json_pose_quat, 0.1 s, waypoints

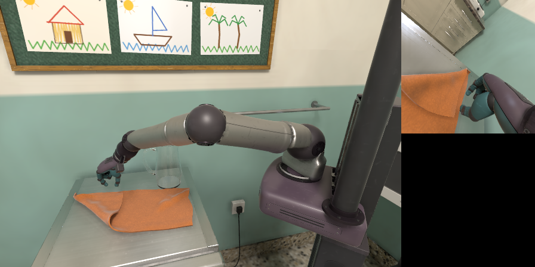R 708 255 77, 15 -18 -97, 84 54 3, 14, tips 15 26 125, 15 67 125, 6 43 74, -10 41 66, -22 39 59. Camera 35 695 576, 47 -81 -36, -86 -51 1
{"arm": {"position": [0.708, 0.255, 0.077], "rotation": [0.108, 0.477, 0.871, -0.042], "gripper": 0.014, "thumb": [0.015, 0.026, 0.125], "index": [0.015, 0.067, 0.125], "middle": [0.006, 0.043, 0.074], "ring": [-0.010, 0.041, 0.066], "little": [-0.022, 0.039, 0.059]}}

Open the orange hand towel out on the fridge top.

{"arm": {"position": [0.689, 0.236, 0.072], "rotation": [0.122, 0.446, 0.884, -0.064], "thumb": [0.015, 0.027, 0.125], "middle": [0.006, 0.044, 0.075], "little": [-0.021, 0.040, 0.059]}}
